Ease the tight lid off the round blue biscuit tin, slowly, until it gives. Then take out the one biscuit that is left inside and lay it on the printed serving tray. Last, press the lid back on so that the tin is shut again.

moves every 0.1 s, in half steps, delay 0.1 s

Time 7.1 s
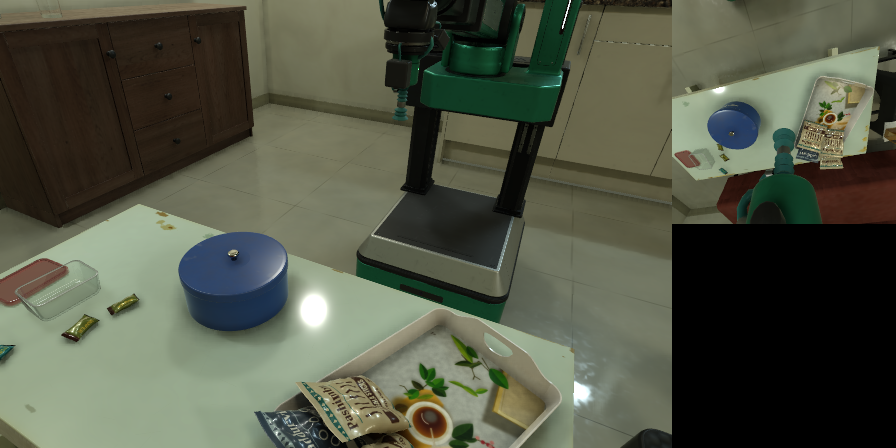C531 R525547409500600500589500454040e537502431

hold
R498500500
R492502501
R484504500
R476506499
R464508501
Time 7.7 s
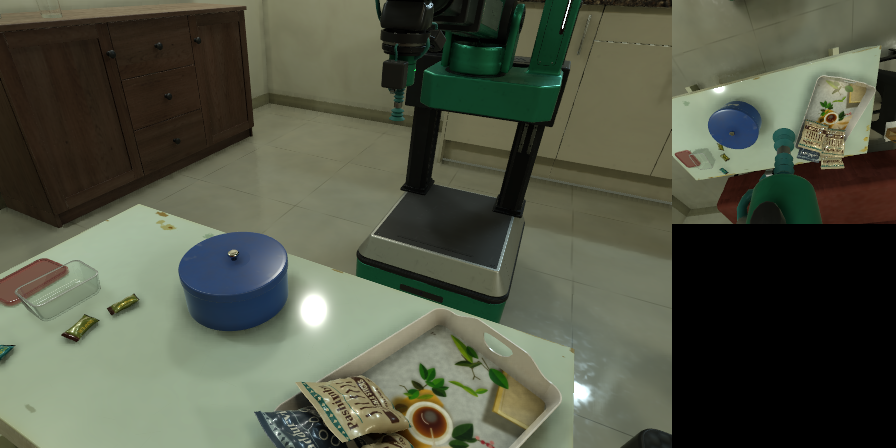C531 R524547409500600500589500454040e535502431

R454510502
R448512501
R439516500
R432520501
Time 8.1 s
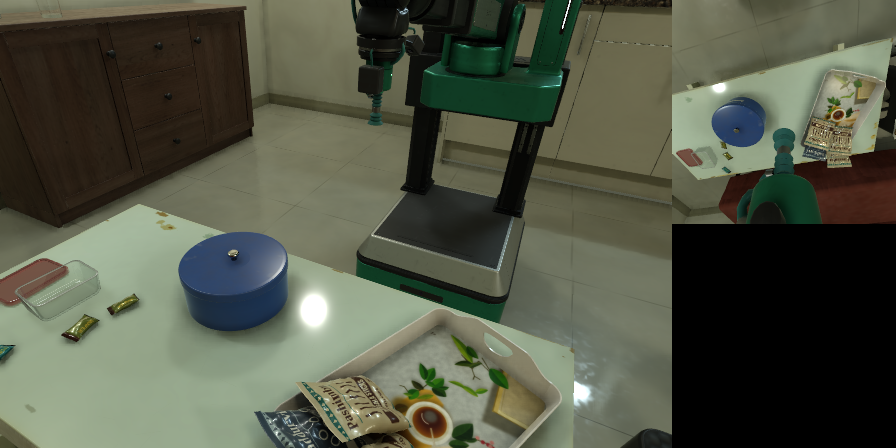C531 R514549410500600500589500454040e527504431

R426524501
R422526502
R418530504
R416536505
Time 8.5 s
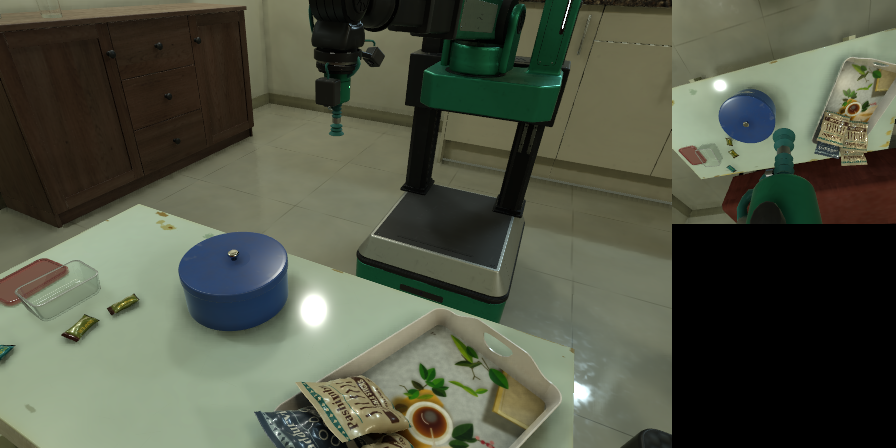C531 R498554410500600500589500454040e513508430

R416540503
R415546501
R420550502
R424556502
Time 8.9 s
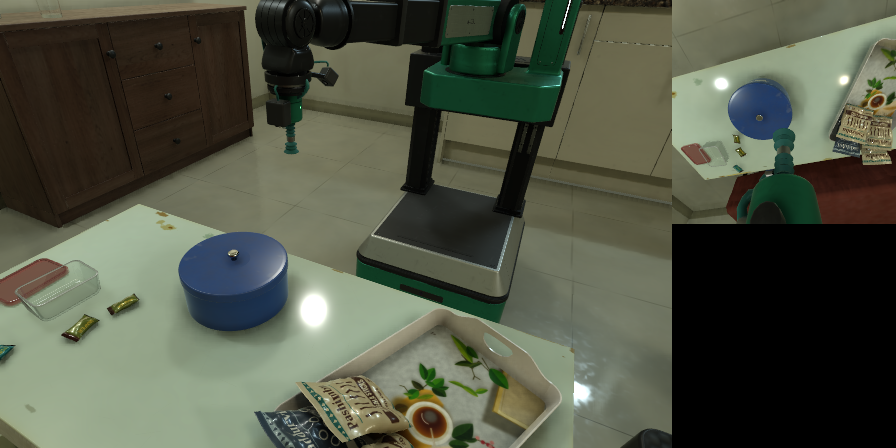C531 R480563411500600500589500454040e496516430

R434560502
R442564501
R450566502
R462564501
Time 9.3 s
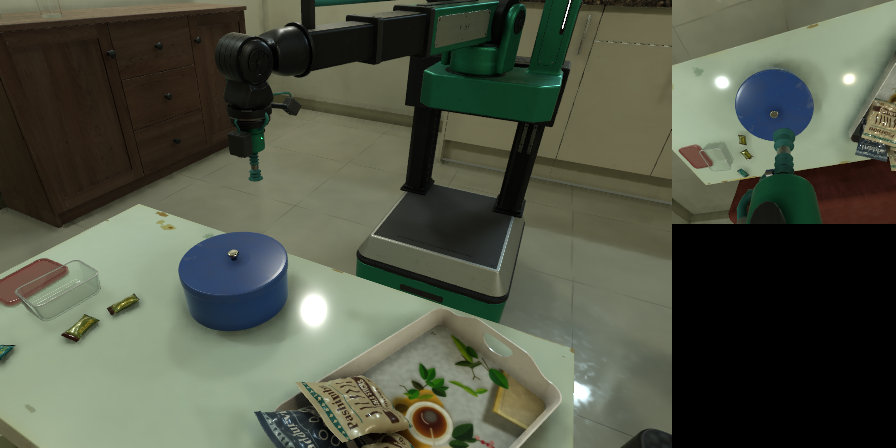C531 R465576411500600500589500454040e482527429

R470564500
R478562499
R488552500
R494544501
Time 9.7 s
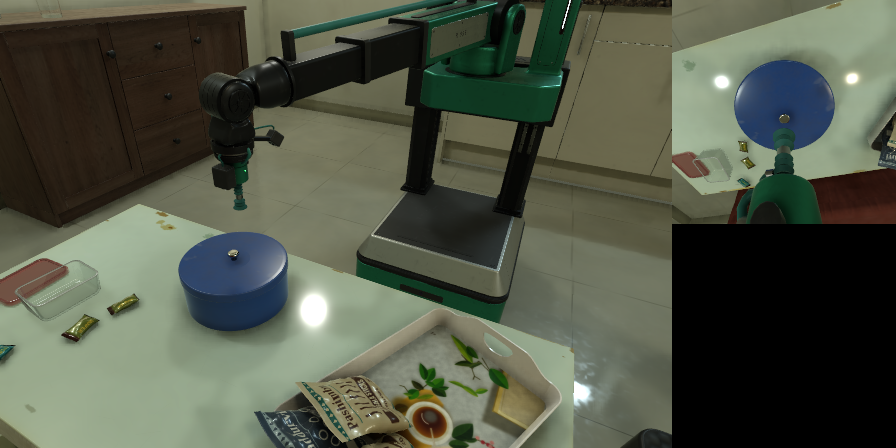C531 R458590411500600500589500454040e476540428

R496536501
R498528500
R500518500
R500508500
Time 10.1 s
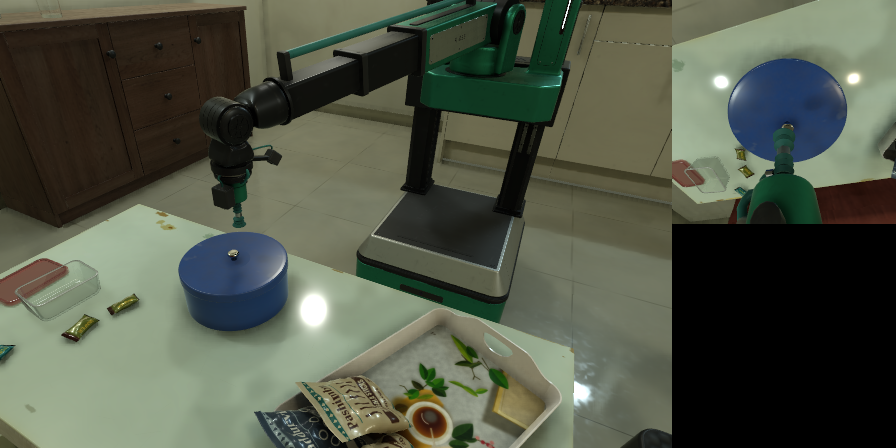C531 R457599411500600500589500454040e475547428

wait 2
R500500500
R500502500
R500506500
R500510500
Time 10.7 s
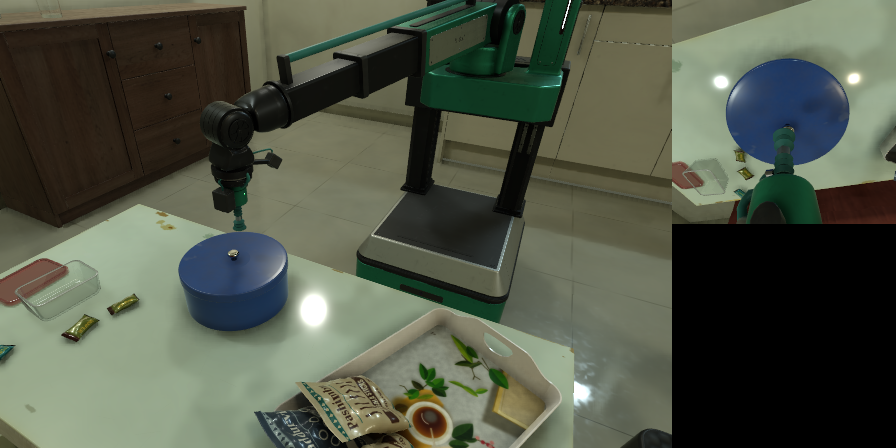C531 R457600411500600500589500454040e475548428

R500514500
R500518502
R500522502
R500526502
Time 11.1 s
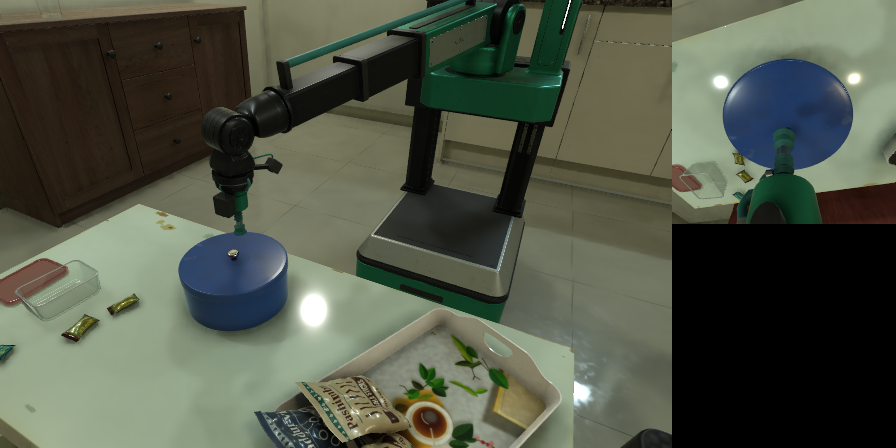C531 R457603411500600500589500454040e475551429

R500526500
R500528500
R500528500500500500460
R500526500
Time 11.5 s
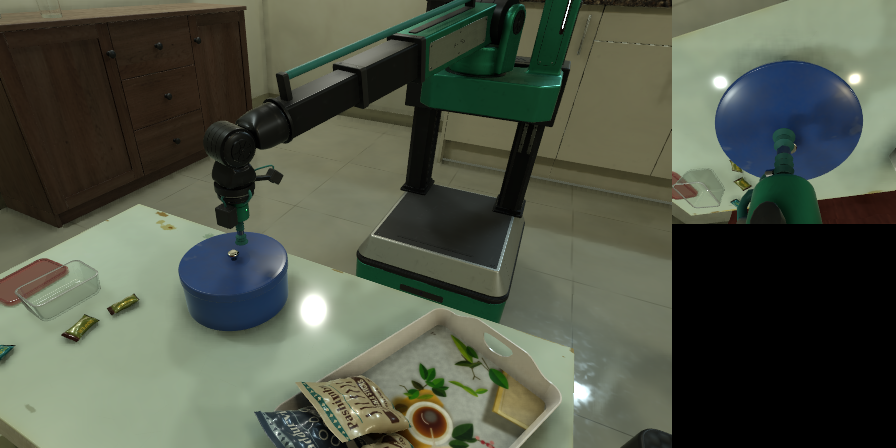C531 R457609411500600500589500454040e475556429

R500522500
R500518500
R500516500
R500514500
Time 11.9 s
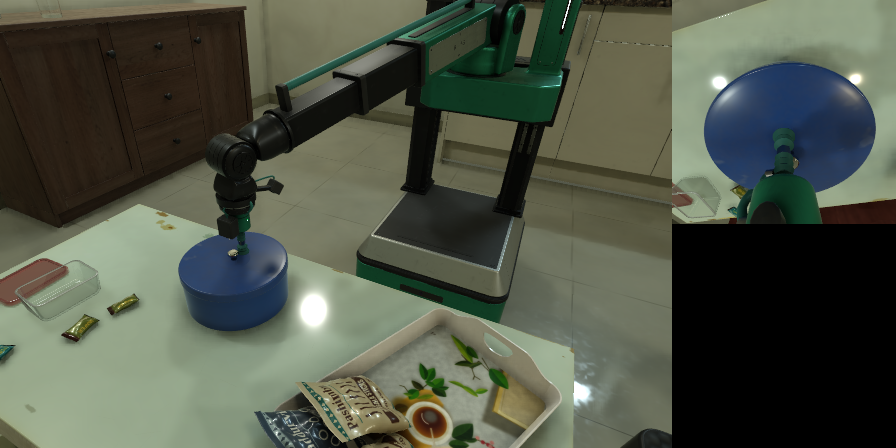C531 R457614411500600500589500454000e474560429

R500514500
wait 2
R500512500
R500510500
R500506500
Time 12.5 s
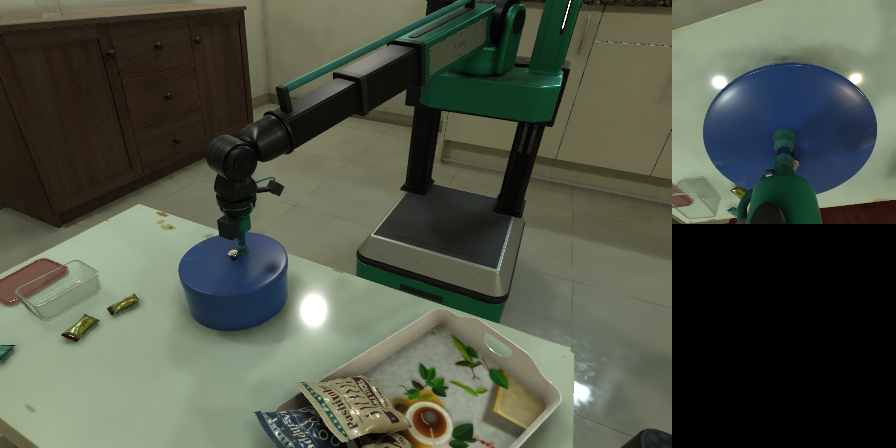C531 R457614412500600500589500454000e474561429

R500504500
R500502500
hold
R500500500
hold
R500498500
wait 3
R500498500
R500496500
hold
hold
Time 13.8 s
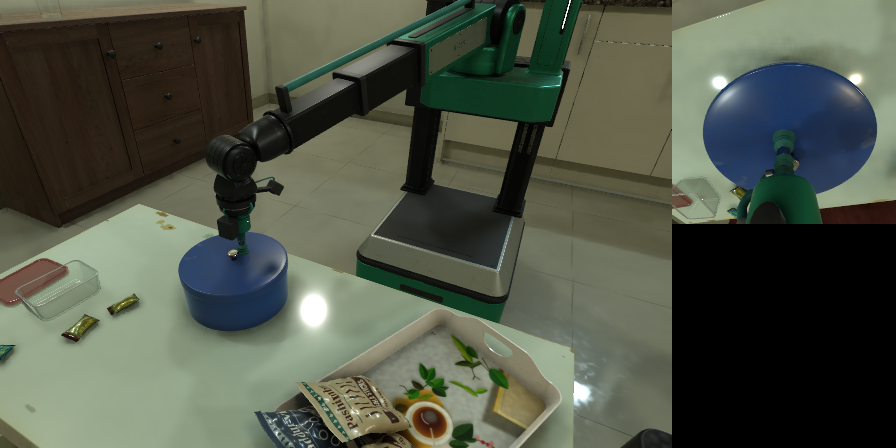C531 R457614411500600500589500454000e475560429

R500496500
hold
hold
R500496500
hold
R500496500
hold
R500494500
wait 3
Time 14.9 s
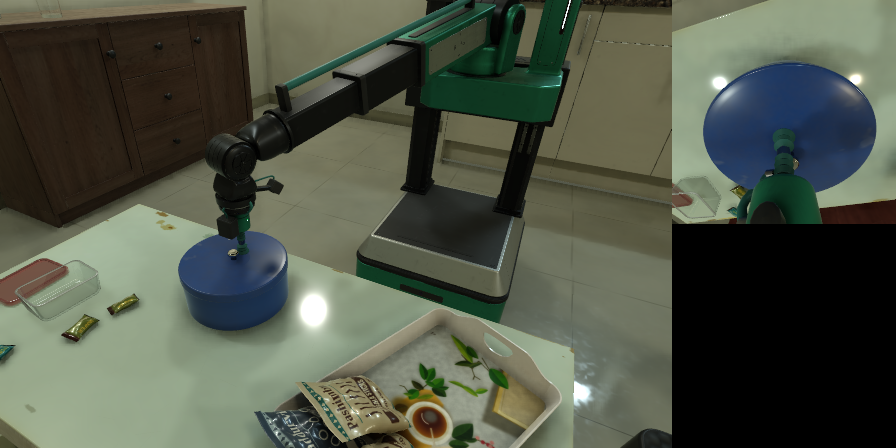C531 R457613411500600500589500454000e474560428

hold
hold
R500496500
hold
R500494500
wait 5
R500494500
hold
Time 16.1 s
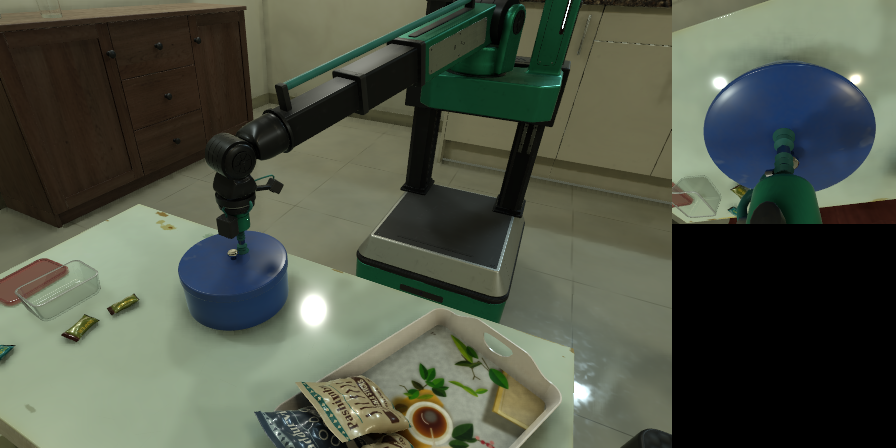C531 R457613411500600500589500454000e474559428

hold
R500492502
hold
hold
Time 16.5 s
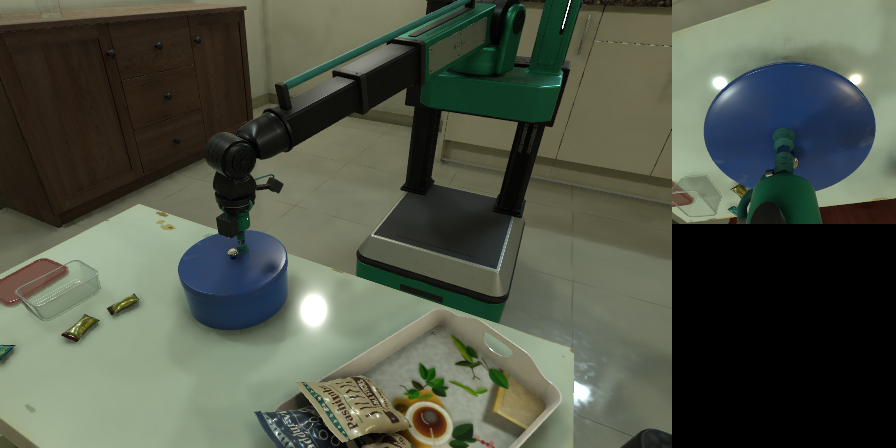C531 R457613412500600500589500454000e474559428

hold
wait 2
R500494500
hold
hold
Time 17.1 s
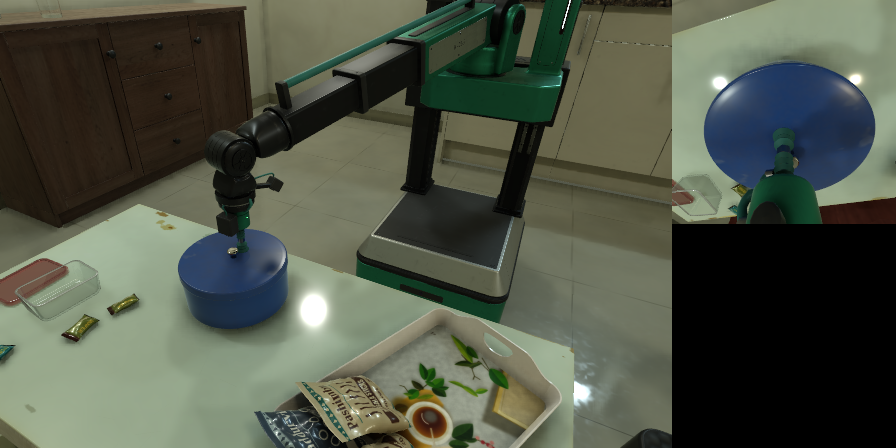C531 R457612412500600500589500454000e474559429

hold
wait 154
R500496500500500500500
hold
R500496500502500500500
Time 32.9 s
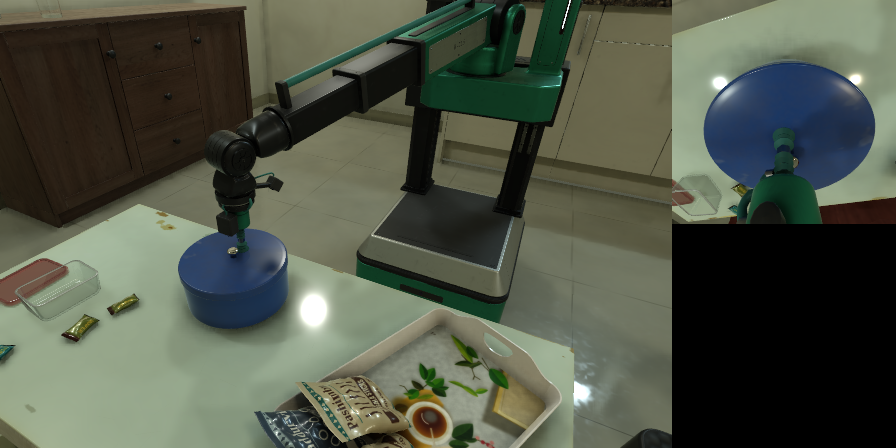C531 R457612412500600501589500454000e474558428

R502496502
hold
R500496500500500498500
R500496500502500498500
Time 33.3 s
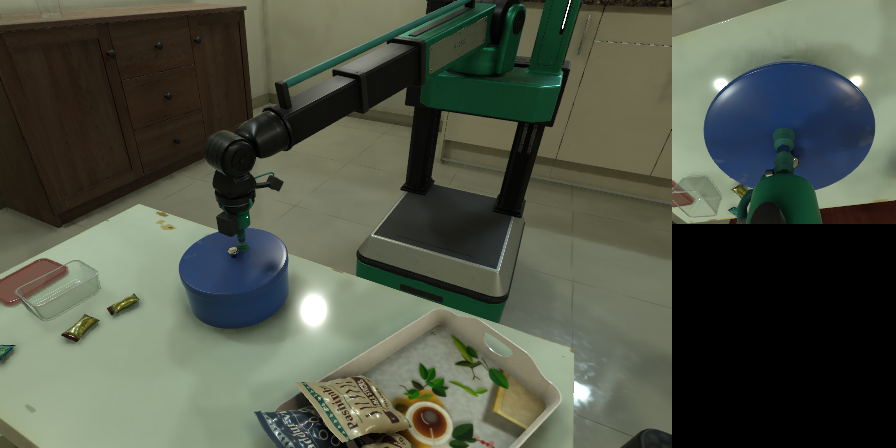C531 R457612412501600502589500454000e474558428

R500496500502500500500
R500498502502500500500
R500498502502500500500
R500498502502500500500
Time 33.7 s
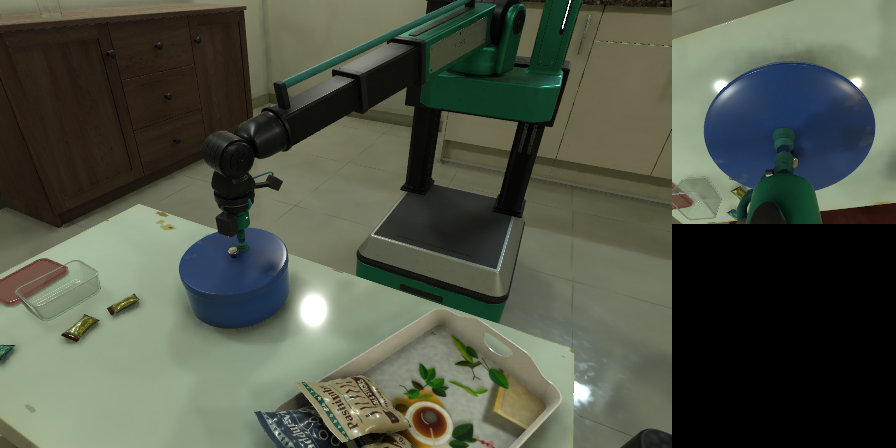C531 R457612412502600503589500454000e474558427

R500496500504500498500
R500496500
hold
R500498502502500500500
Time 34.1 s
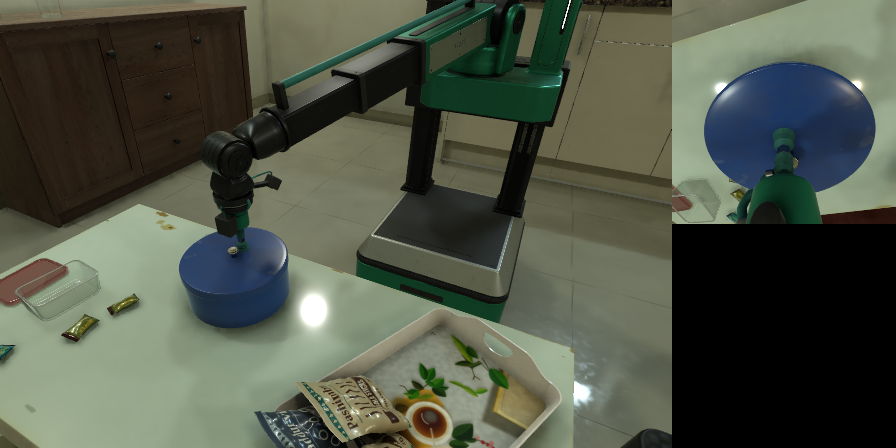C531 R457612412503600505589500454000e473558427

hold
R502498500502500500500
hold
hold
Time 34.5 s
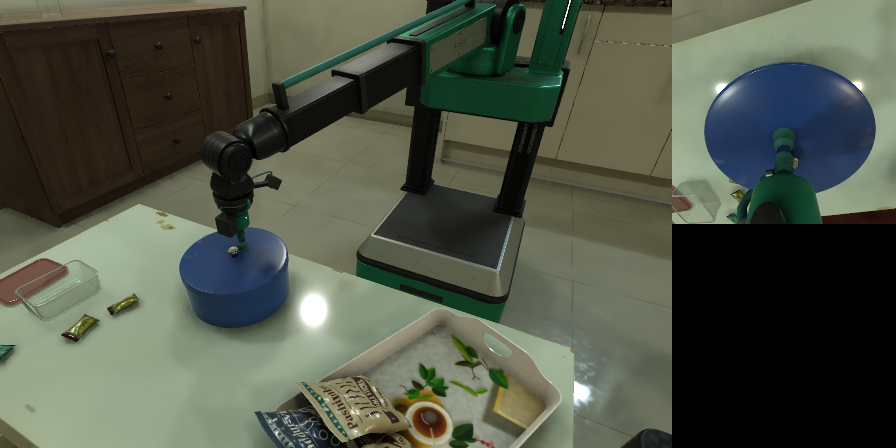C531 R457612412503600506589500454000e473559426

R500496500502500498500
hold
hold
hold
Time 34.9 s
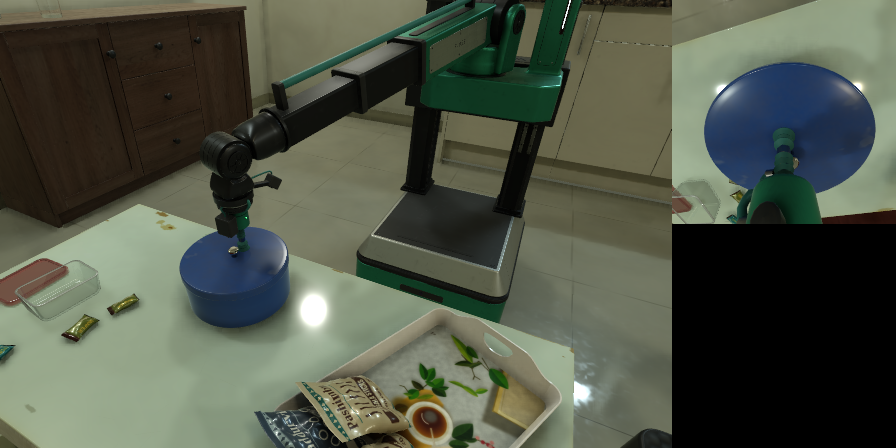C531 R457612412503600507589500454000e473558426

hold
R500498502
hold
R500498500502500500500
hold
R500498500
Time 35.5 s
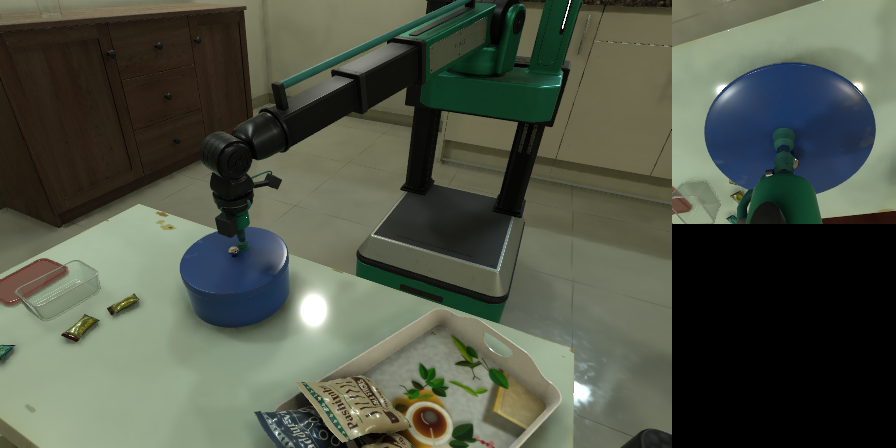C531 R457612412503600507589500454000e473558426

R500498500502500498500
hold
R502498502504500499500
hold
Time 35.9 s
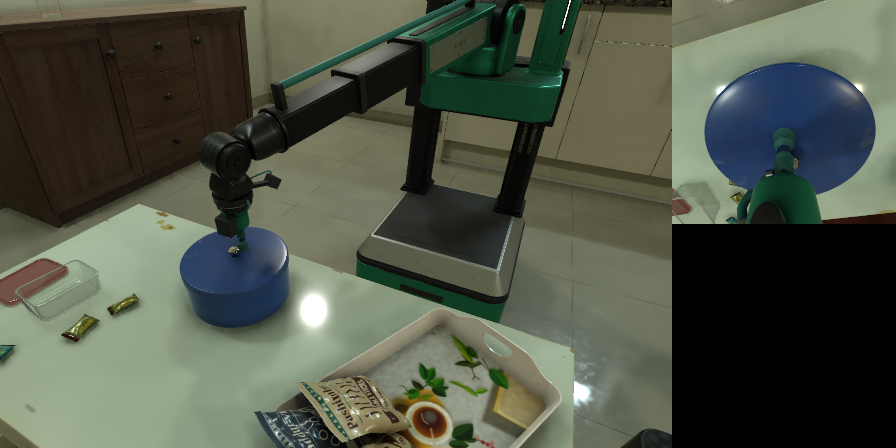C531 R457612412504600508589500454000e473558426

R500498500502500498500
R500498500502500498500
hold
R500498502504500499500
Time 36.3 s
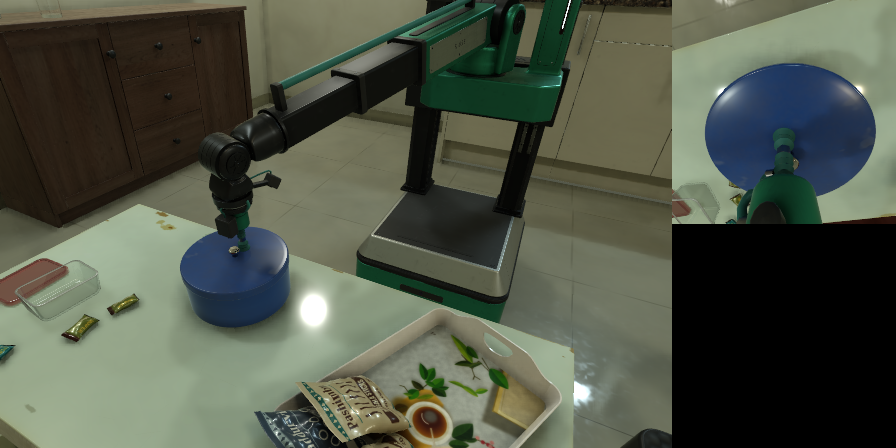C531 R457612412505599509589500454000e473559425

R500498502504500498500
hold
hold
R500498500502500500500
hold
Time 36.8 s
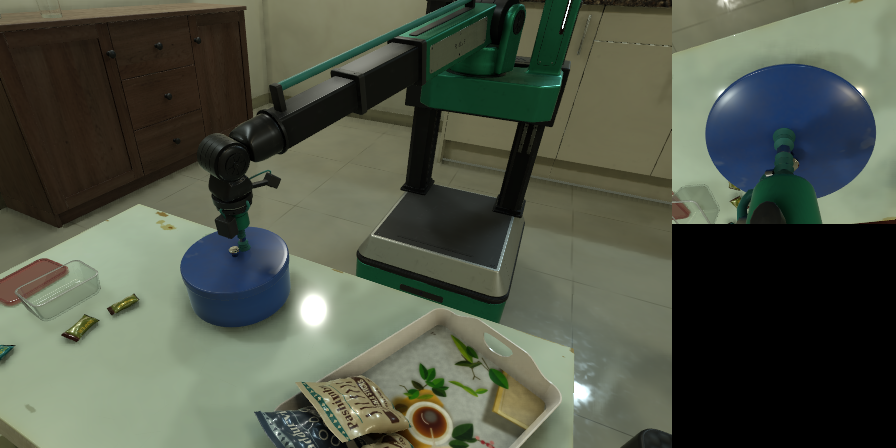C531 R457612413506599511589500454000e472559425

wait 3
R502498502
hold
hold
R500498500502500498500
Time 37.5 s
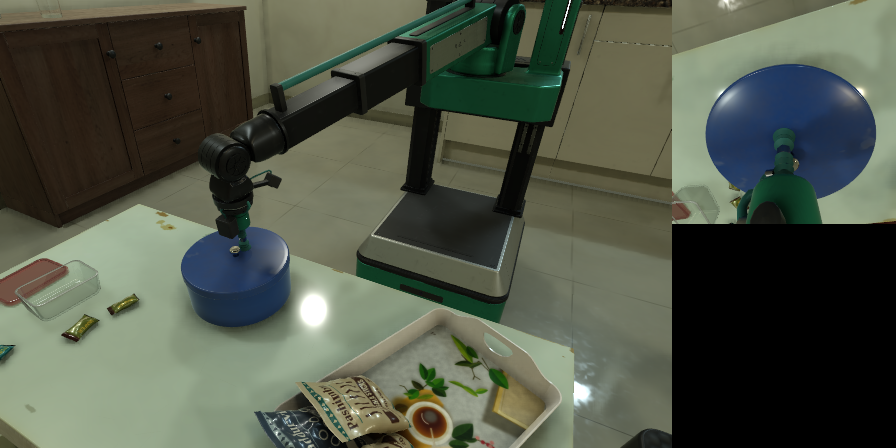C531 R458612413505599511589500454000e473559425

hold
hold
R500500502504500499500
hold
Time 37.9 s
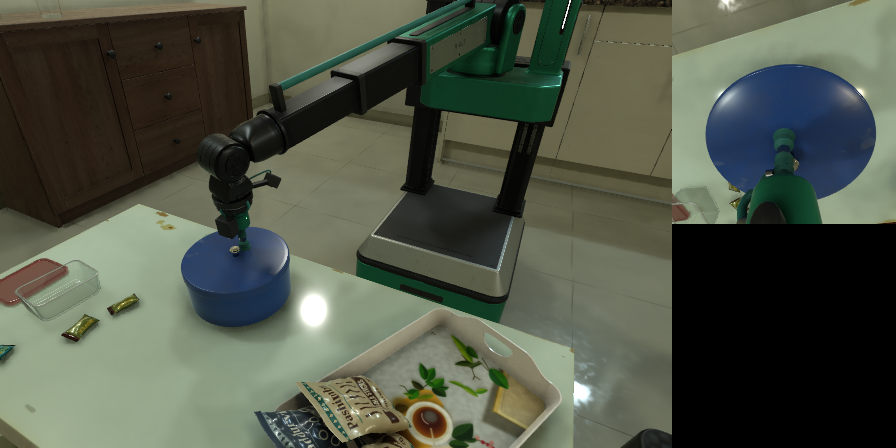C531 R458612413506599512589500454000e472559425

hold
R500498500502500498500
R500498502
R500498502504500498500
hold
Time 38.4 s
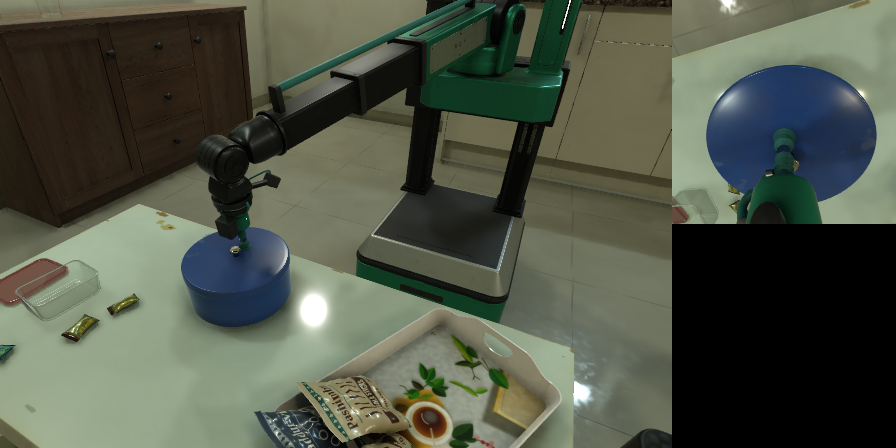C531 R458612413507599513589500454000e472559424

R500500500
R500500500502500500500
hold
R500498500
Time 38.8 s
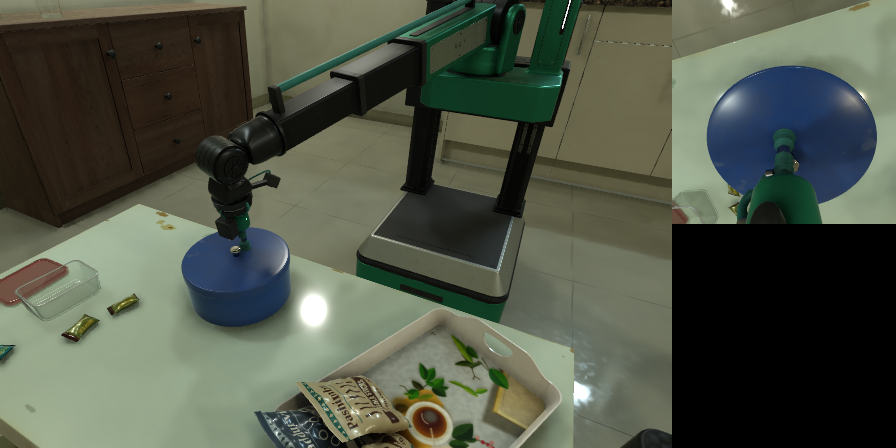C531 R458612414507599514589500454000e472559424

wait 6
R500498500500500500500
R500498500498500500500
R500498500496500502500
R500498498496500502500
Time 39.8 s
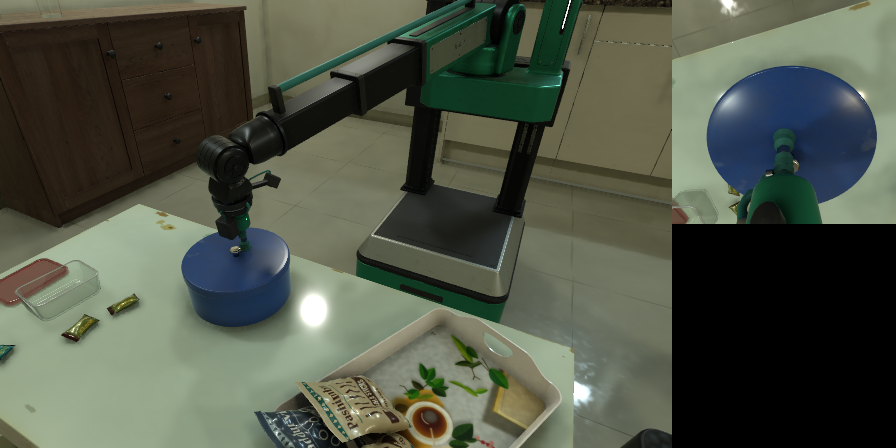C531 R458612414507599513589500454000e472559424

R500498498496500502500
R500498498494500503500
R500496498492500503500
R498496498492500503500
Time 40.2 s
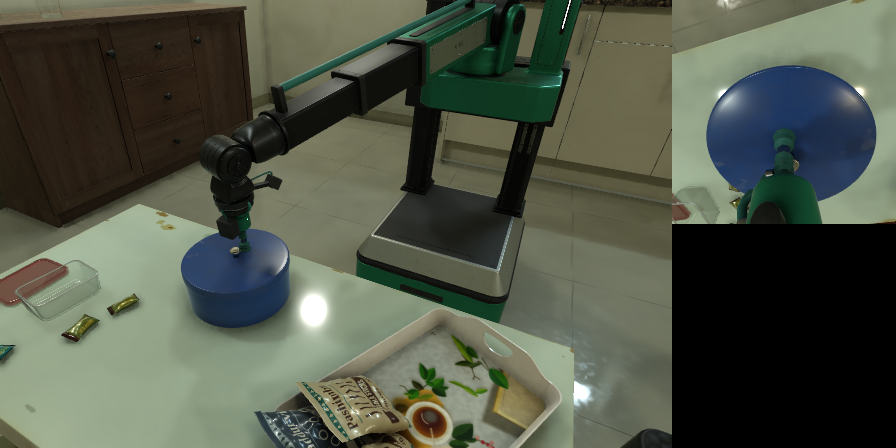C531 R458613413505599510589500454000e473559425

R498496498492500503500
R500498498493500505500
R500496498493500505500
R500496498491500505500
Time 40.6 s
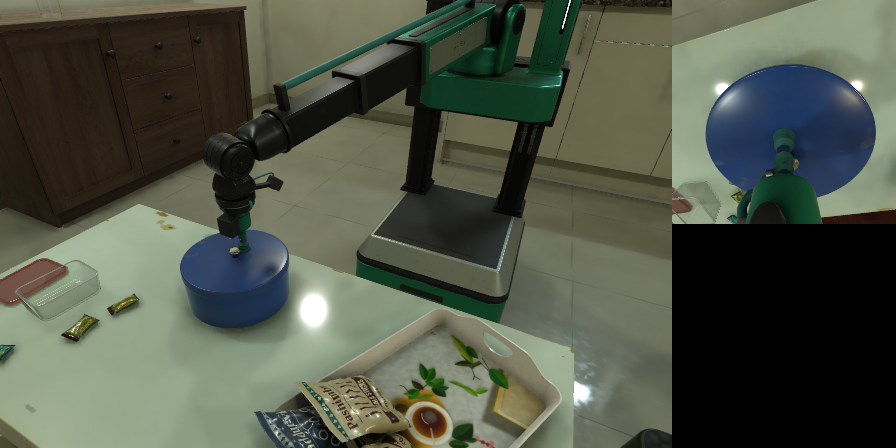C531 R457613413502600505589500454000e474559427

R498496498491500505500
R498498498491500505500
R500498498490500503500
R500496498492500503500
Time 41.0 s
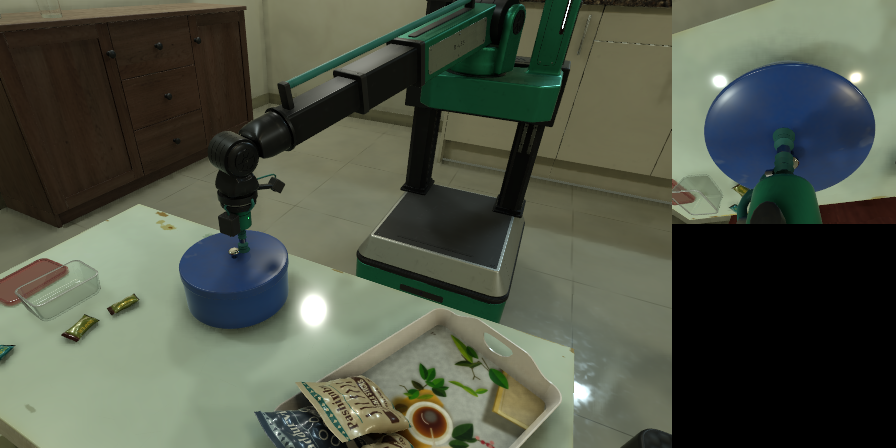C531 R457613412499600498589500454000e475559430

R498496498493500505500
R498498498491500505500
R500498498490500503500
R500496500492500503500
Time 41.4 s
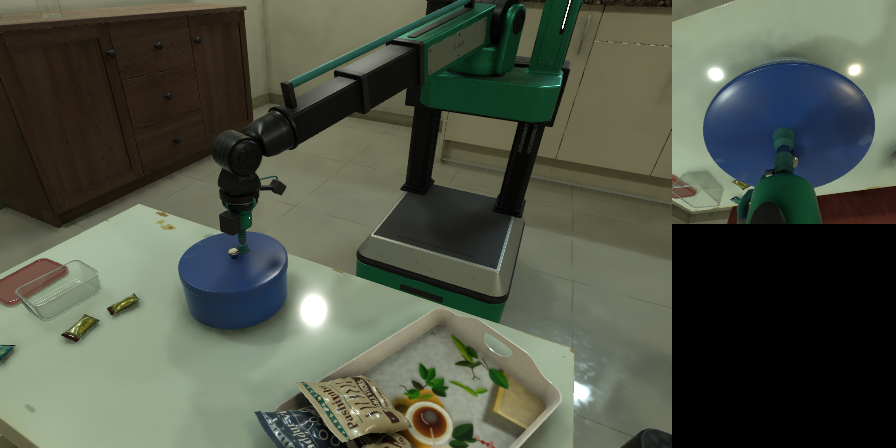C531 R457613412496600492589500454000e476559432

R500496500493500505500
R500496498493500505500
R500496498494500503500
R500496500496500502500
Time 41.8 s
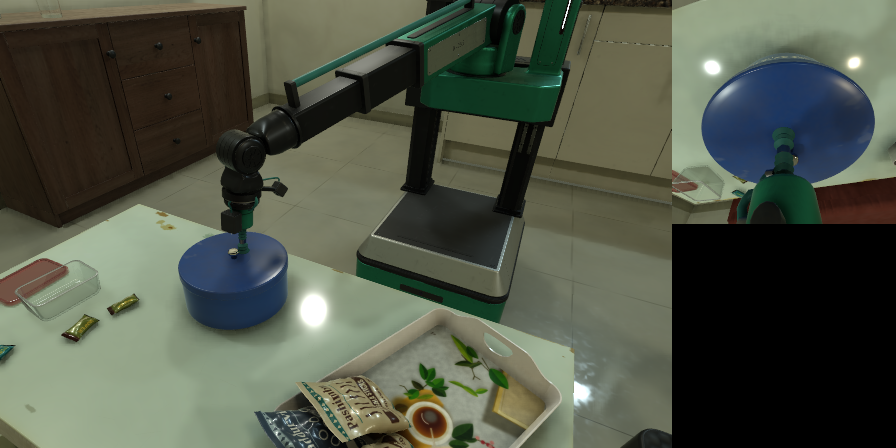C531 R457613411494599488589500454000e478559434

R500496500494500503500
hold
R500498500496500502500
hold
